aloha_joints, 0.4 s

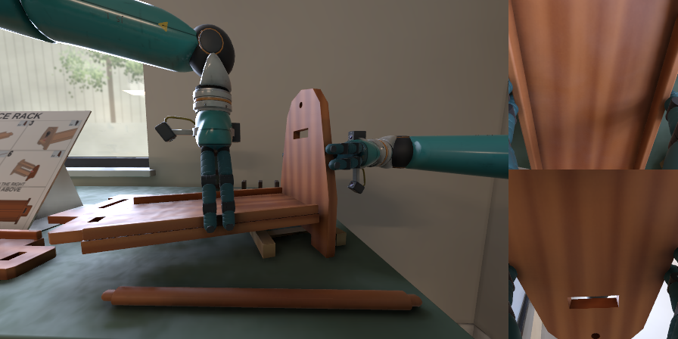R joints 55 71 -21 96 -22 69 4, 485 -161 152, -11 99 -3, -99 -11 0, 126, tips 0 -81 142, 12 80 143, -12 75 146. L joints 130 46 -86 104 -80 80 91, 468 7 74, 2 -1 -100, 99 11 2, 126, tips 0 76 145, 12 -78 144, -12 -78 144. Torso joints 324. Base. Head -9 6. Camera 179 -14 158, 98 -15 -10, -15 -99 0
[2.263, 0.805, -1.508, 1.819, -1.389, 1.402, 1.597, 1.00, 0.000, 0.076, 0.145, 0.012, -0.078, 0.144, -0.012, -0.078, 0.144, 0.961, 1.231, -0.375, 1.669, -0.390, 1.199, 0.073, 1.00, 0.000, -0.081, 0.142, 0.012, 0.080, 0.143, -0.012, 0.075, 0.146, 0.324, 0.000, 0.000, 0.000, -0.150, 0.100]

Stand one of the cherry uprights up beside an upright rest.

[2.267, 0.787, -1.505, 1.802, -1.387, 1.405, 1.600, 0.96, 0.000, 0.046, 0.151, 0.012, -0.063, 0.149, -0.012, -0.049, 0.152, 0.958, 1.230, -0.373, 1.670, -0.390, 1.198, 0.067, 1.00, 0.000, -0.074, 0.145, 0.012, 0.075, 0.145, -0.012, 0.069, 0.148, 0.324, 0.000, 0.000, 0.000, -0.150, 0.100]
